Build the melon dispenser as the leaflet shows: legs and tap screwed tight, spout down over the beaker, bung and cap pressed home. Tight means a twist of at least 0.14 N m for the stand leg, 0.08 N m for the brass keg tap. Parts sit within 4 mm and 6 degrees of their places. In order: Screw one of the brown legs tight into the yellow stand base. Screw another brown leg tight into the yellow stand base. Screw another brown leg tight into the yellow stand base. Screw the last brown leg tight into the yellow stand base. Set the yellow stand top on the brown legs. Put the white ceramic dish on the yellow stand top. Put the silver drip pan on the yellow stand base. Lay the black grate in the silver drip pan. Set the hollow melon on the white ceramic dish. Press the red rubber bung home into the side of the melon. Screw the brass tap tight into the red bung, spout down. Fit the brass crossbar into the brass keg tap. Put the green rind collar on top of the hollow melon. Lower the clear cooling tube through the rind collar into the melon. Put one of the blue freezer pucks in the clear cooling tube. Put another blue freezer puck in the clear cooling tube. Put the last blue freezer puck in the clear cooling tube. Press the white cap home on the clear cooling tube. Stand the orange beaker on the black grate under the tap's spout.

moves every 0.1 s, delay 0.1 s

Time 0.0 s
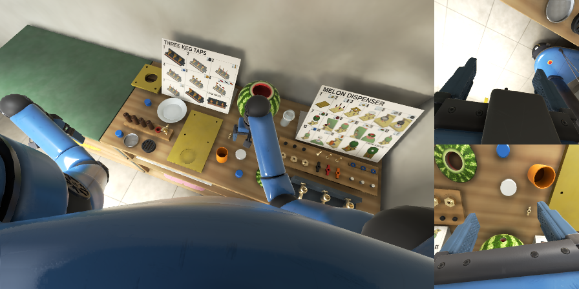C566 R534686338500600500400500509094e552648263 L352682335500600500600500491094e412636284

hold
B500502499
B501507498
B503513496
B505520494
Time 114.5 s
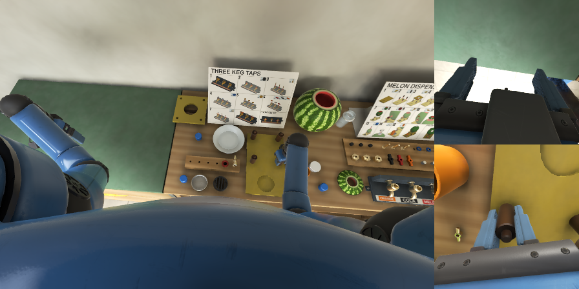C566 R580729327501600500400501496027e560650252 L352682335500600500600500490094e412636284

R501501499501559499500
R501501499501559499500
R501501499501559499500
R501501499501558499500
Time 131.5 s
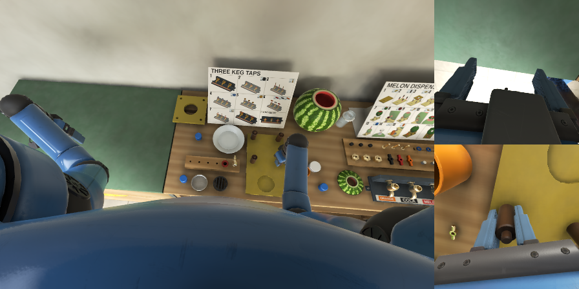C566 R580731327501600499401500485027e560650253 L352682335500600500600500490094e412636284

R501500500501554499500
R501500500501554499500
R501500500501555499490
R501500500501555499500
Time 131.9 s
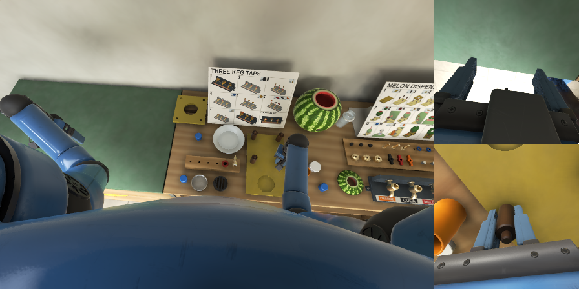C566 R580731327500600499422500563027e560650253 L352682335500600500600500490094e412636284

R501500500501555498500
R501500500501556498500
R500500499500553499500
R500500499500539500500
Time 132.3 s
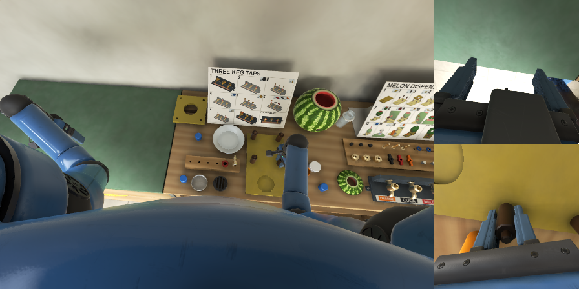C566 R580731327501600500492500600028e560650252 L352682335500600500600500490094e412636284

R500500500500523500500
R500500500500510500500
hold
hold
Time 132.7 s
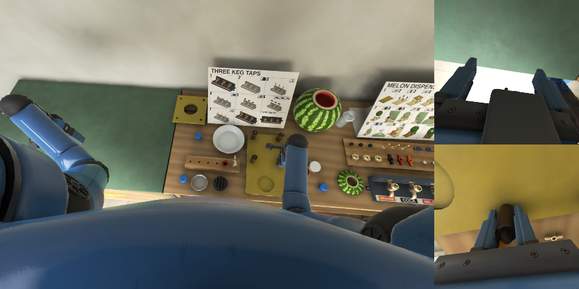C566 R580731327501600500511500599027e560650253 L352682335500600500600500490094e412636284

R501500500500502500515
R501500500500502500509
hold
hold
R500500500
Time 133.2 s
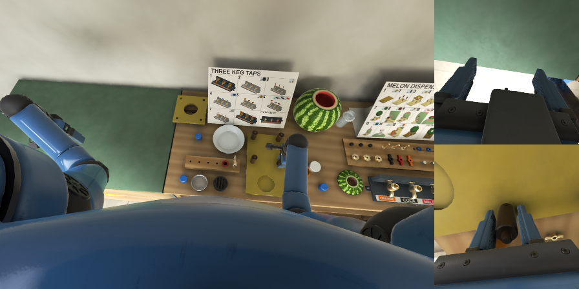C566 R580731327501600500513500599036e560650253 L352682335500600500600500490094e412636284

hold
hold
R500491500
R500481500
R500475499
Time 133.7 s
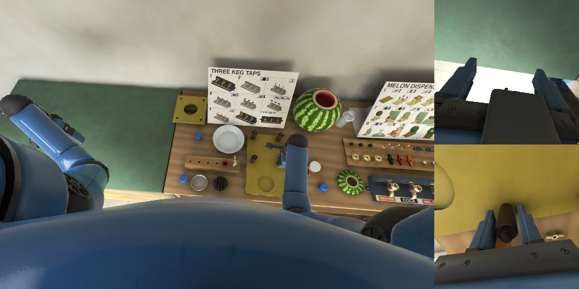C566 R580728327501600500513500599036e560650251 L352682335500600500600500490094e412636284

R500472499
R501470500501498500500
R505468502502494500500
R515469507505486500500
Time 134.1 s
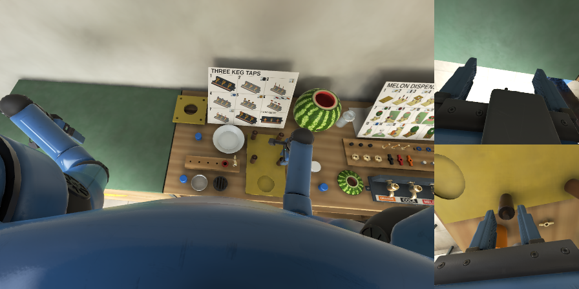C566 R580715327501600501510498599036e559651249 L352682335500600500600500490094e412636284

R526469514509478499500
R539469520512471494500
R549468524513466489500
R554468524512464485500
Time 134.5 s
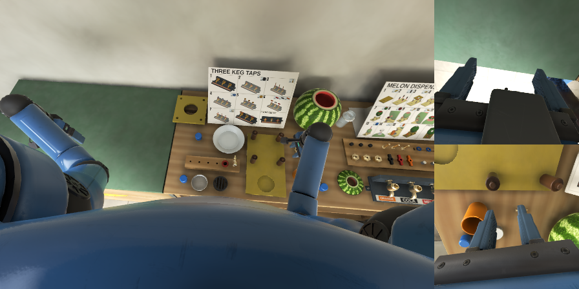C566 R594701334504598517473484595036e562650251 L352682335500600500600500490094e412636284

R555469522511463482500
R553470519508465480500
R547471516506469480500
R536477512505476484500
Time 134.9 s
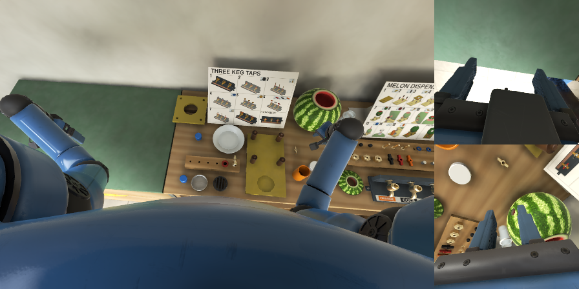C566 R618687343515592537424487564036e567649257 L352682335500600500600500490094e412636284

R524485507503485489500
R512492503501493494500
hold
R500500500500500499500
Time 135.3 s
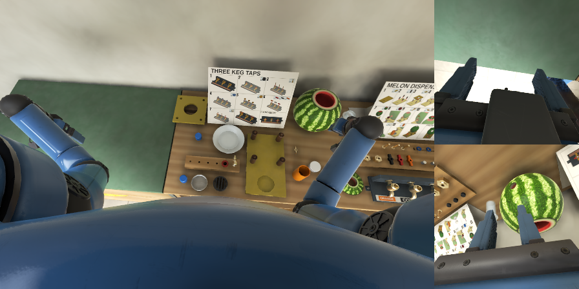C566 R627681346519588544412496547036e569649258 L352682335500600500600500490094e412636284

hold
hold
R499504500e500505500 L500504500e500504500
R500512500e500512500 L500512500e500512500
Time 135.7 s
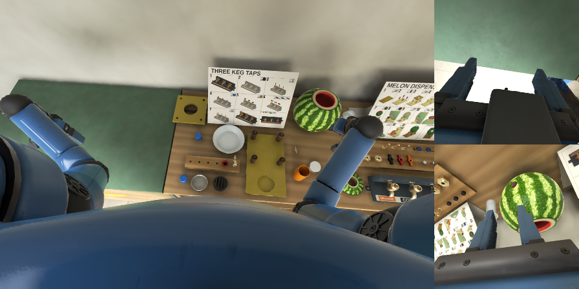C566 R627681346520588544412497547036e569649258 L352682336500600500600500490094e412637284

R500519500e500518500 L500519500e500519500
R500524500e499521499 L500524500e501521500
R500525500e499521499 L500525500e501521499
R500522500e500520499 L500522500e500521500
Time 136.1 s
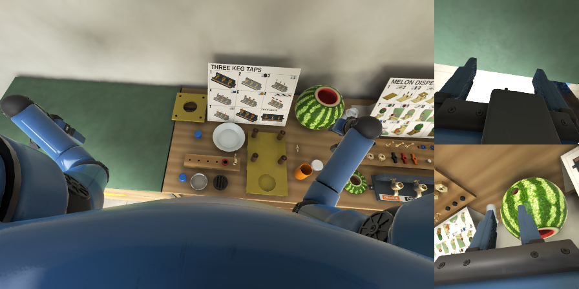C566 R627683346520588543412497547036e569649258 L352684336500600500600500490094e412636284

R500519500e500520500 L500519500e500520500
R500519500e500520500 L500519500e500520500
R500519500e500520500 L500519500e500520500
R500516500e500520500 L500516500e500520500
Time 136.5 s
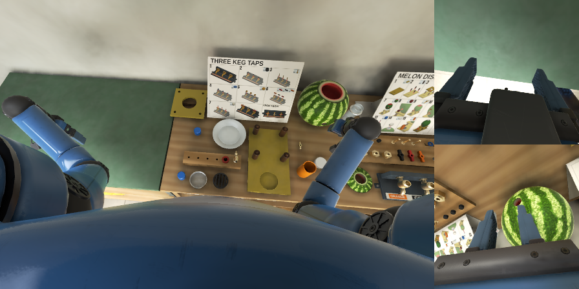C566 R627683346520588544412497547036e569650258 L352684336500600500600500490094e412638284

R500510500e501517501 L500509500e499516500
hold
L500500499
R500500499
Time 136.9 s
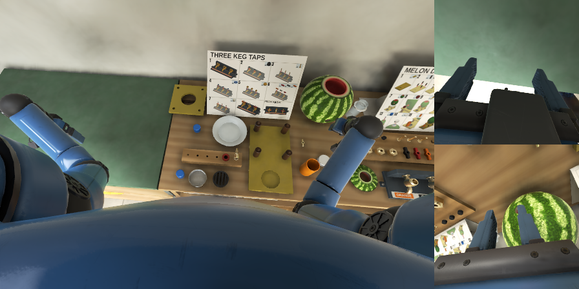C566 R627681346520588544412497547036e569649258 L352682335500600500600500490094e412636284

hold
hold
L509501507500505499500
R500500500 L520502515499510498500
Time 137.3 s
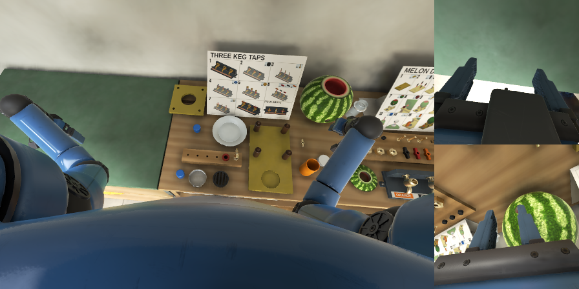C566 R627681346520588544412497547036e569649258 L352682336500600500599500490094e413636285

L532503523499515497500
L542503528499520497481
L549503530499523496500
L552503530500525496500
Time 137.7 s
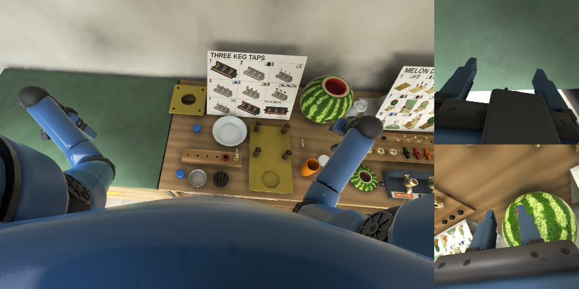C566 R627681346520588544412497547036e569649258 L368684346504600498593495464094e419637289

L554503530500525497500
L555502528501524497500
L555501527501524498500
L555500527501524499500
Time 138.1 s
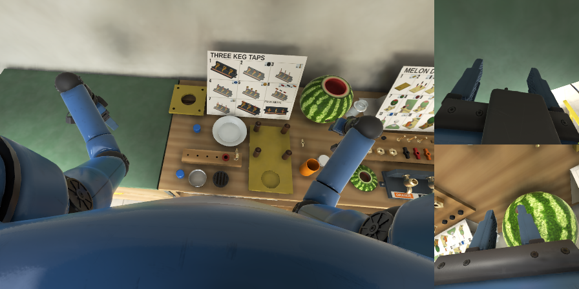C566 R627681346520588543412497547036e569649258 L392685360507600496573492432075e428638294

L555500527501523500500
L554500526501523501500
L554500526501523501500
L554500526501522501500
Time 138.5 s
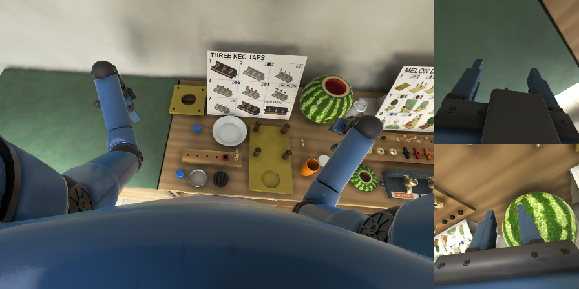C566 R627681346520588544412497547036e569649258 L417685371504600494543493410075e438637300

L554502526501521502500
L555506525501520502500
L555510524502518501500
L554514523503516500500
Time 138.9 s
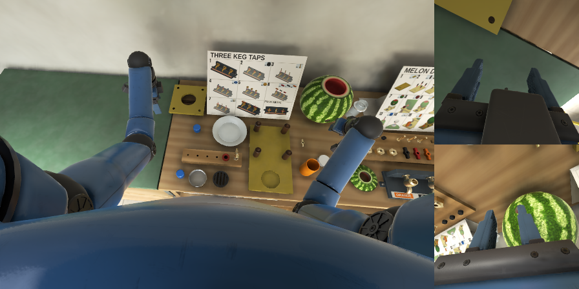C566 R627681346520588544412497547036e569649258 L442687383499600495513495401075e448632307

L549518519503514499500
L541520514503511499500
L527518509503506499500
L515514505502503499500
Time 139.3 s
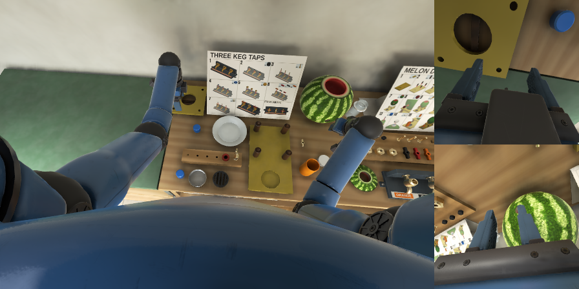C566 R627682346520588543412497547036e569649258 L460694390499600498494498400075e454628312

L506508502
hold
L499500500
hold
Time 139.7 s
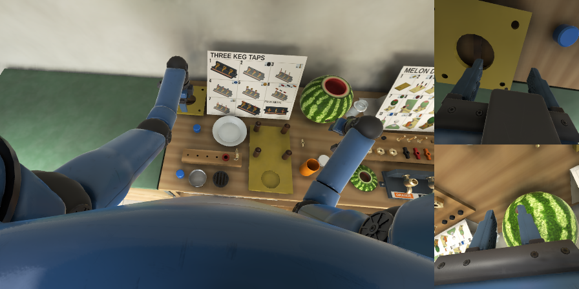C566 R627681346520588544412497547036e569649258 L465698391500600500491499400075e456627313

L499502500
L499511500
L498520500501500499500
L498524501
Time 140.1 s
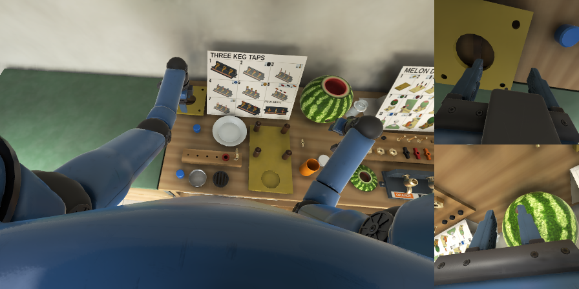C566 R627681346520588544412497547036e569649258 L464702391500600500491500400075e456627314

L499523501
L500518500
L500512500
L500506500
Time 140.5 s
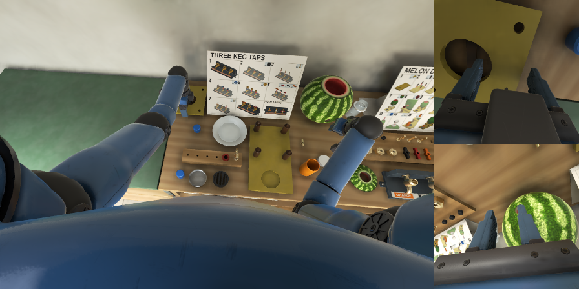C566 R627681346520588544412497547036e569649258 L464711392501600500491500400075e456623318

hold
hold
L500500499500501500470
hold
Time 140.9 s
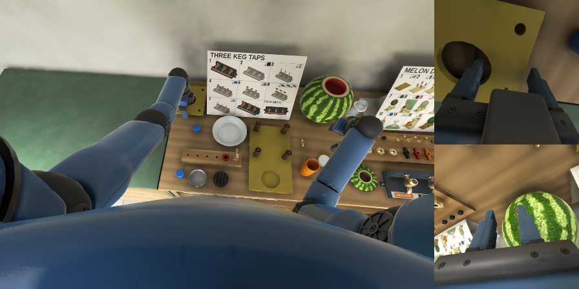C566 R627681346520588544412497547036e569649258 L464712392501600501491501400075e456622318

hold
hold
hold
hold
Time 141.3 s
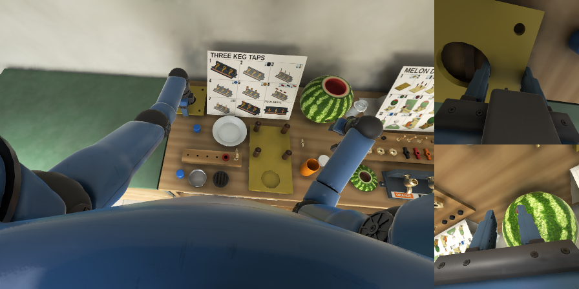C566 R627681346520588544412497547036e569649258 L464712392501600500490500400051e456623318

L500499500
L500499500500500500493
L500499500500500500504
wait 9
L500491500
L500483500500499500500
L500477498501495500500
L499473494502491500500
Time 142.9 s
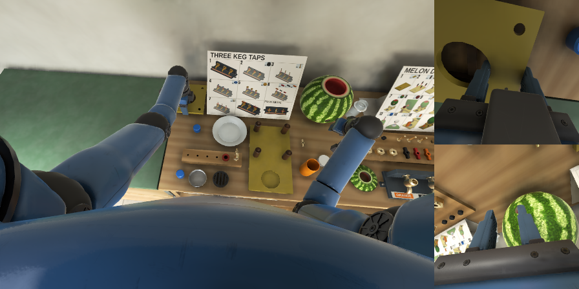C566 R627682346520588543412497547036e569649258 L464707391501600500492500400051e456626314

L498475488503487499500
L498479482503484498500
L500483476504483498500
L503486472506483498500
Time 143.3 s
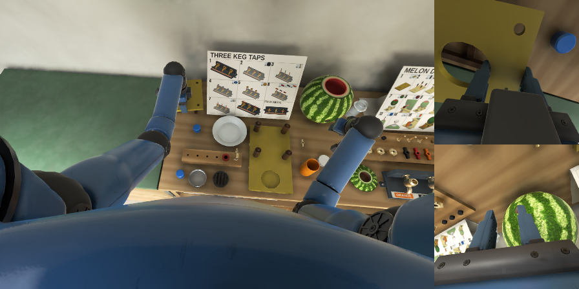C566 R627681346520588544412497547036e569649258 L463697385502600505514505401051e455637300

L510487468508484497500
L517487465509487496500
L527487465510493496500
L536487468510498497500
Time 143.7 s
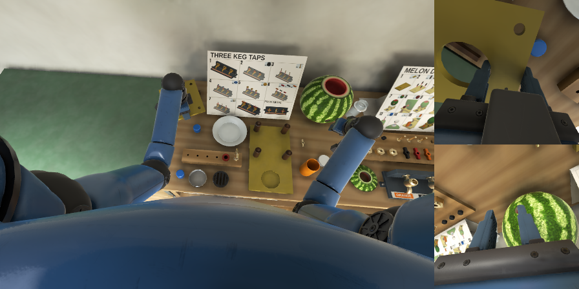C566 R627681346520588543412497547036e569649258 L467692373504599516534514407051e454645285

L542488473509504498500
L546488477508508498500
L548488482506511500500
L550488485503513502500
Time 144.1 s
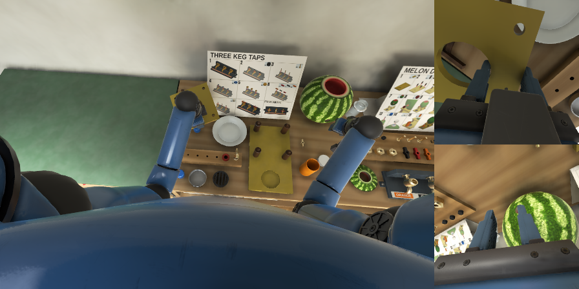C566 R627681346520588544412497547036e569649258 L488686359509595531530527408051e456649268

L552488488500514503500
L552490491499513504500
L553493493497512504500
L553496494495510504500
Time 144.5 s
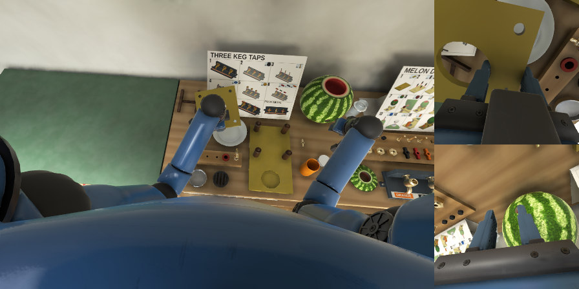C566 R627681346520588543412497547036e569649258 L511681354509595528509528404051e465647274

L552498494493509504500
L552500494492507504500
L552501492492506503500
L551501489492505503500
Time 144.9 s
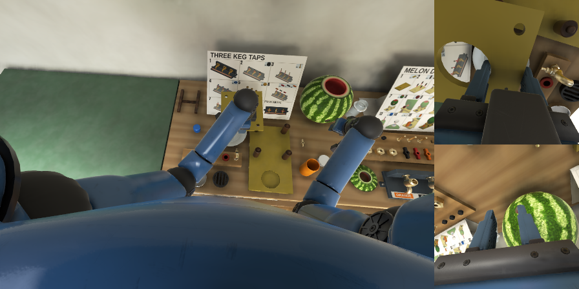C566 R627681346520588543412497547036e569649258 L531681352506598517497518402051e477641283

L547502487491503503500
L542503486492502503500
L530505488494500502500
L517506492497499501500
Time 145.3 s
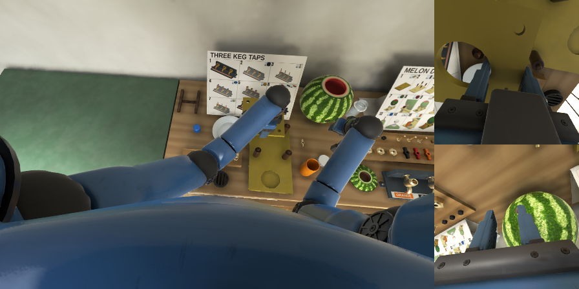C566 R627682346520588543412497547036e569649258 L554683345501600502490502400051e495628291

L507503497499499500500
L501500499
hold
hold
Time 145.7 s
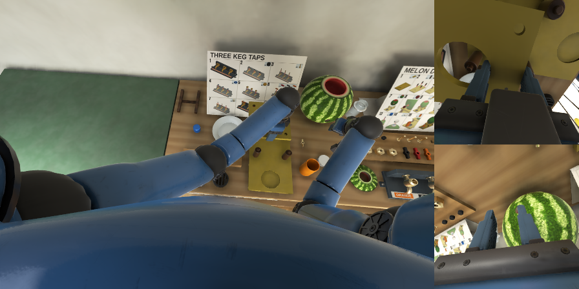C566 R627682346520588544412497547036e569649258 L557685344500600500492500400051e496627292

L504502491
L508505482
L510507475
L511508473501500500500
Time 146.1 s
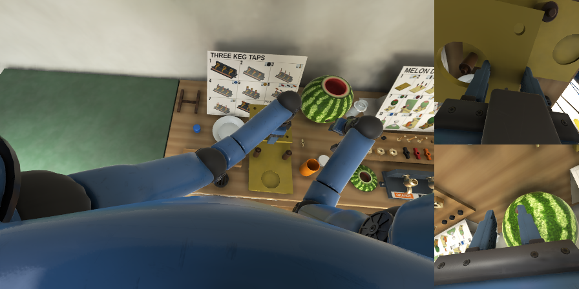C566 R627682346520588543412497547036e569649258 L559687339500600500492500400051e497629288

L510507477
L506506484
L503508492
L501510498
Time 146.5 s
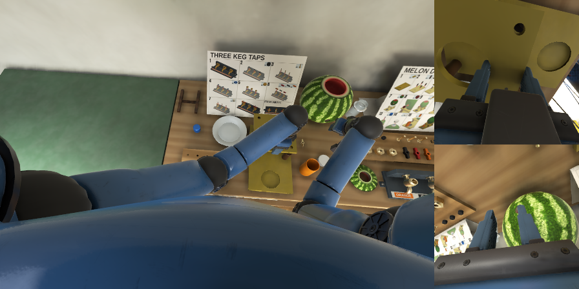C566 R627681346520588544412497547036e569649258 L563690330500600500492500400051e497631285

L500506500
L500501500
hold
hold
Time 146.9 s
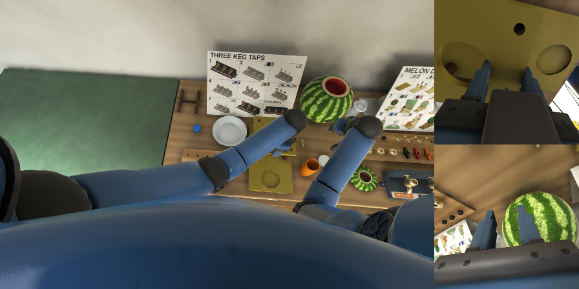C566 R627682346520588544412497547036e569649258 L563693330500600500492500400051e497630284

L500499500501501500500
L500500500
L500503499
L500506500
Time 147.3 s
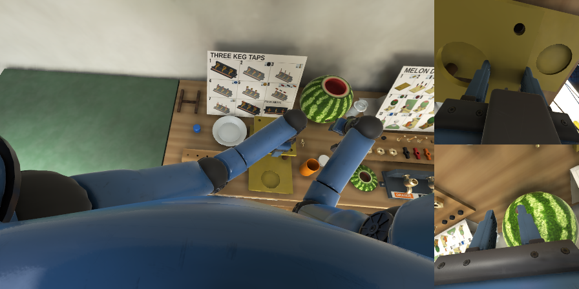C566 R627681346520588544412497547036e569649258 L563693330500600501491501400051e497631284

L500507500
L500505500
L500503500
hold
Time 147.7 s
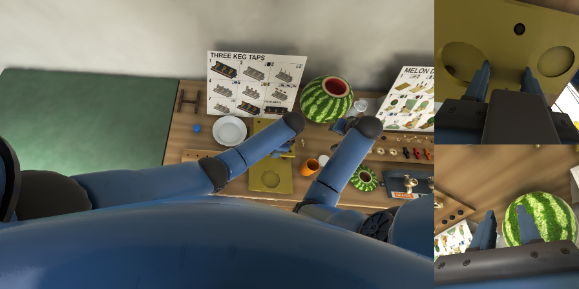C566 R627681346520588544412497547036e569649258 L563697329500600501491501400051e498630284

hold
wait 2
L499500500500500500515
hold
hold
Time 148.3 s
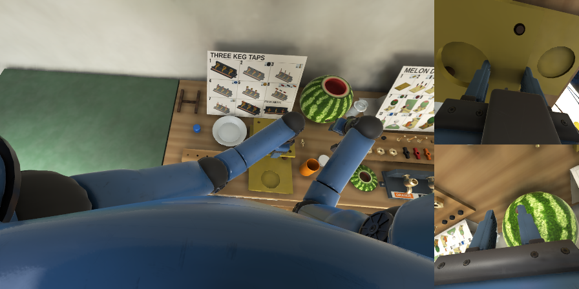C566 R627681346520588544412497547036e569649258 L563697330501600500491500400051e497631284

hold
hold
hold
hold
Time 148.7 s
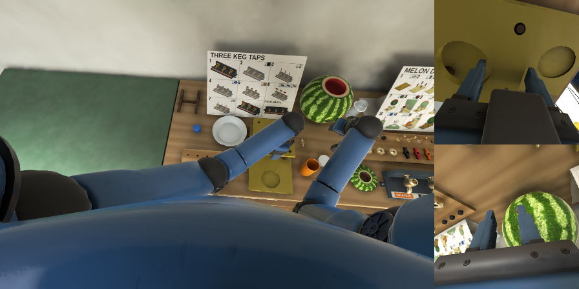C566 R627681346520588544412497547036e569649258 L563697330500600501491501400066e497631284

hold
L500490500
L500481500
L499479500500498500500
L495480501499494499500
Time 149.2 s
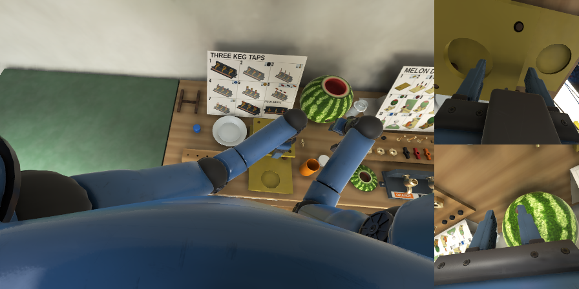C566 R627681346520588544412497547036e569649258 L563690330500600501492501400066e497631284

L487483505497487495500
L478487509495480491460
L465490512493472487460
L454491512491466483460
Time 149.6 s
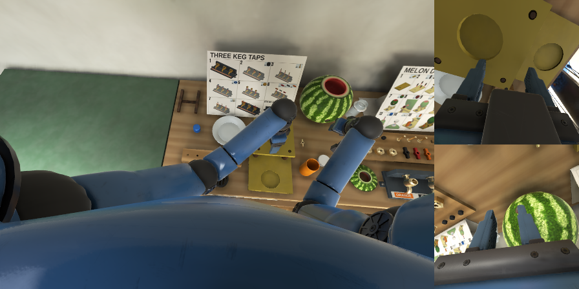C566 R627682346520588544412497547036e569649258 L553684333514599496522493403066e485637284

L448495510491463482500
L446499509491462483500
L446504509490462484468
L446508509488461484500
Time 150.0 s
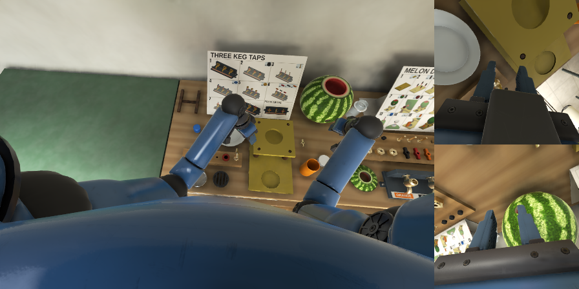C566 R627681346520588544412497547036e569649258 L530683338542591499566468432026e464647273

L446511510486462484500
L446513512485463484500
L449517514486463483500
L454522514488464483500
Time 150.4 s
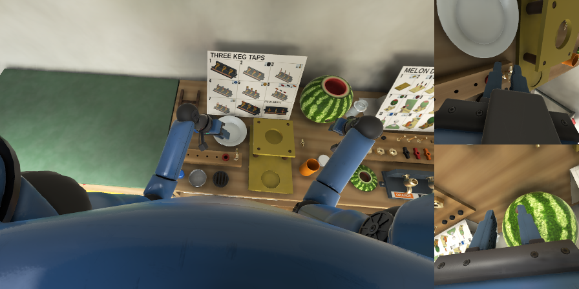C566 R627681346520588544412497547036e569649258 L509687342560580508579443479018e453650263

L462524514491468485500
L471524513493473488500
L483521510495481493500
L493516507497489496500
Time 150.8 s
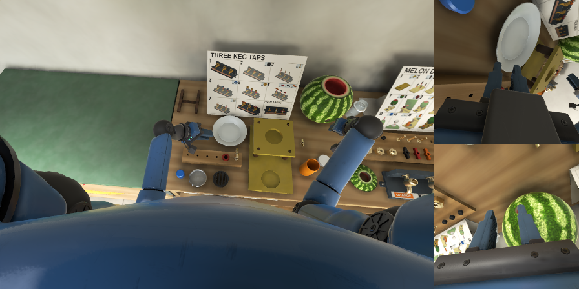C566 R627681346520588544412497547036e569649258 L493698349568568528563426524018e450651253

L498509504
L500503501500499500500
hold
hold
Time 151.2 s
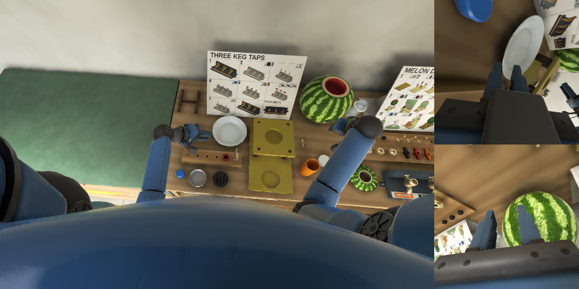C566 R627681346520588544412497547036e569649258 L493701349568567530561426528018e450651252

L506507503
L512516506
L515519507
L515519507
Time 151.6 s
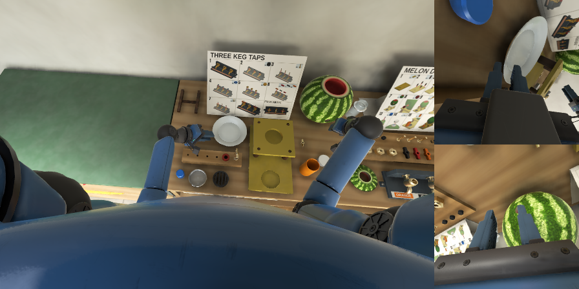C566 R627681346520588544412497547036e569649258 L497707352568567530561426527018e450651256

L512515505
L508510504
L504505501
hold
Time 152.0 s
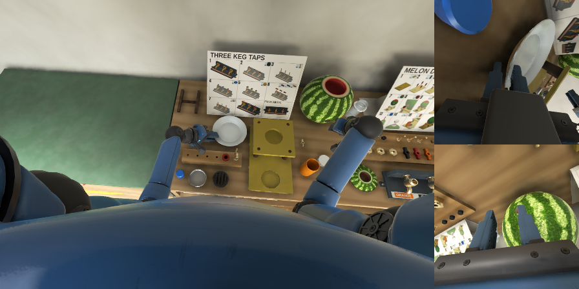C566 R627681346520588544412497547036e569649258 L501711353568567530561426527018e451651259

hold
L499500500500500500482
hold
hold
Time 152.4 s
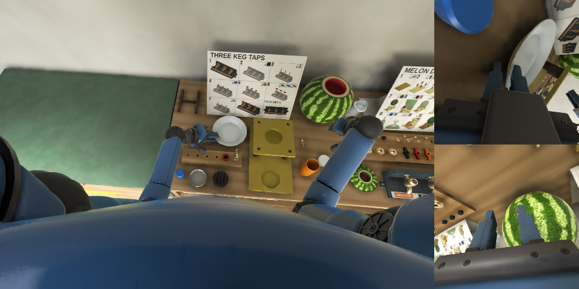C566 R627681346520588544412497547036e569649258 L501712353568567531561426527018e451651259

hold
hold
hold
hold
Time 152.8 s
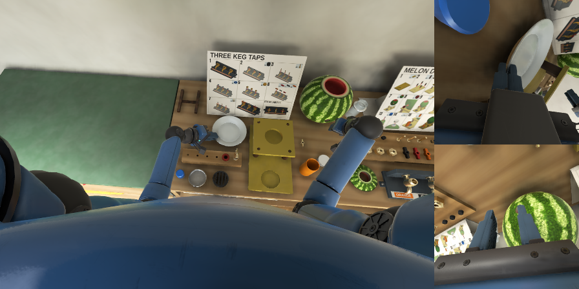C566 R627681346520588544412497547036e569649258 L501711354569566531560425527005e451651260

hold
L499494499
L499483499
L500470500499499502500
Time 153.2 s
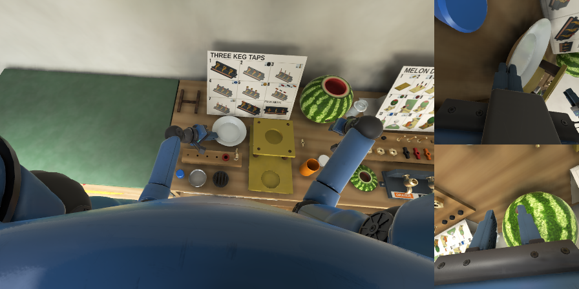C566 R627682346520588544412497547036e569649258 L501708353568567530561426527004e451651258

L499460500500498500500
L495452498500497499500
L492450497500496498500
L491458499500496498500
